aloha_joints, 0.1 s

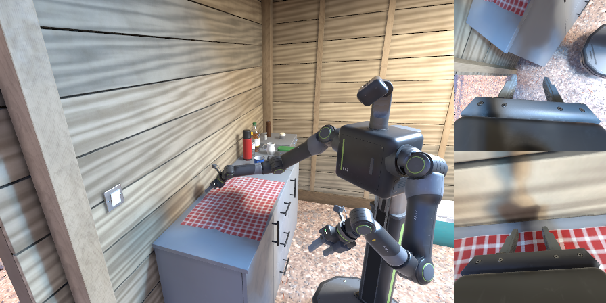R joints 32 42 48 10 -47 37, 656 -667 55, 53 -53 -67, -71 -71 0, 50. L joints 21 20 121 51 -106 -77, 496 176 161, 32 -49 -81, -85 21 -47, 55. Torso joints 772. Camera 1047 769 830, -33 -88 -34, -93 37 -6
[0.369, 0.347, 2.112, 0.892, -1.858, -1.341, 0.50, 0.565, 0.727, 0.838, 0.171, -0.813, 0.653, 0.45, 0.772]

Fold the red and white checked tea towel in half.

[0.369, 0.347, 2.112, 0.892, -1.857, -1.341, 0.50, 0.581, 0.698, 0.750, 0.135, -0.733, 0.661, 0.45, 0.772]
